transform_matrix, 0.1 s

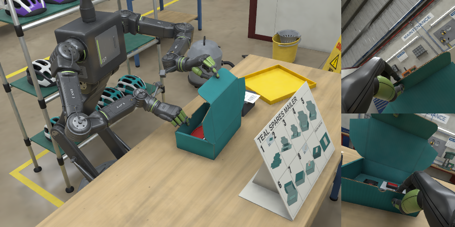R 523 -113 914, 53 22 -82, 84 -28 47, 0, tips 15 37 124, 17 55 125, 6 45 63, -10 43 57, -22 42 51. L 634 -54 1126, 86 -12 -50, -50 7 -87, 0, tips 16 -38 123, 16 -55 125, 6 -45 63, -10 -43 56, -22 -42 51. Base. Camera 1047 -1193 1768, -40 73 -55, 90 44 -7
right matrix: 0.125 0.839 0.530 0.523 0.933 -0.281 0.225 -0.113 0.337 0.466 -0.818 0.914; gripper: 0.000; thumb: 0.015 0.037 0.124; index: 0.017 0.055 0.125; middle: 0.006 0.045 0.063; ring: -0.010 0.043 0.057; little: -0.022 0.042 0.051
left matrix: -0.136 -0.496 0.858 0.634 -0.991 0.068 -0.118 -0.054 0.000 -0.866 -0.500 1.126; gripper: 0.000; thumb: 0.016 -0.038 0.123; index: 0.016 -0.055 0.125; middle: 0.006 -0.045 0.063; ring: -0.010 -0.043 0.056; little: -0.022 -0.042 0.051
base: 0.000 0.000 0.000

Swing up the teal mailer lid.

right matrix: 0.120 0.838 0.532 0.512 0.919 -0.297 0.260 -0.134 0.376 0.458 -0.806 0.955; gripper: 0.024; thumb: 0.015 0.015 0.124; index: 0.015 0.077 0.125; middle: 0.006 0.044 0.068; ring: -0.010 0.042 0.061; little: -0.021 0.041 0.054
left matrix: -0.150 -0.522 0.840 0.604 -0.988 0.043 -0.149 -0.040 0.042 -0.852 -0.522 1.145; gripper: 0.026; thumb: 0.016 -0.015 0.124; index: 0.015 -0.082 0.124; middle: 0.006 -0.045 0.067; ring: -0.010 -0.042 0.060; little: -0.022 -0.041 0.055
